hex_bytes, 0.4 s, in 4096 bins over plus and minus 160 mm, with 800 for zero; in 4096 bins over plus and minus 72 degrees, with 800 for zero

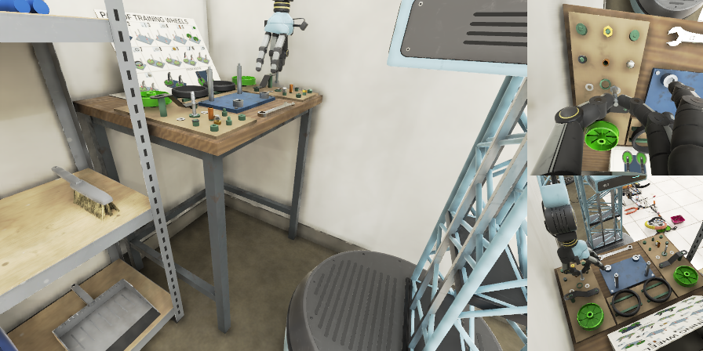R 60 101 1078, -1 100 -1, -48 -1 -88, 3, tips 0 -14 176, 30 97 175, 0 13 178, -30 100 175. Base. Camera 1012, 2 49 87, 100 -3 0

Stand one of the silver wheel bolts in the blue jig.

88FBC48097D4807802FFF8008008008008008008008008008007E180B800800800
